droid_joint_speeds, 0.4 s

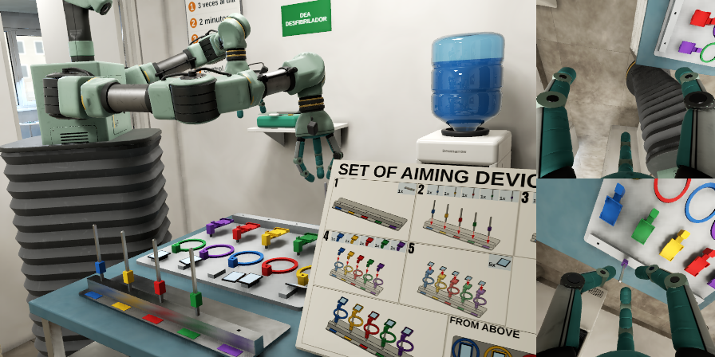R joints 86 34 -77 69 -144 120 32, 629 -287 172, 7 -7 -99, -76 65 -10, 33, tips 0 -25 147, 21 12 146, -21 12 147. L joints 111 23 -89 102 -109 116 -49, 449 65 307, 0 0 -100, 0 -100 0, 142, tips 0 82 147, 71 -41 147, -71 -41 147. Torso joints 426. Base. Camera 455 -1375 407, 4 98 -21, 100 -6 -6

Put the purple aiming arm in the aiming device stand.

[0.01, -0.06, -0.01, -0.05, -0.01, -0.02, 0.00, 0.77, 0.000, 0.000, 0.000, 0.000, 0.000, 0.000, 0.000, 0.000, 0.000, 0.00, 0.00, 0.00, 0.00, 0.00, 0.00, 0.00, 0.00, 0.000, 0.000, 0.000, 0.000, 0.000, 0.000, 0.000, 0.000, 0.000, 0.000, 0.000, 0.000, 0.000]
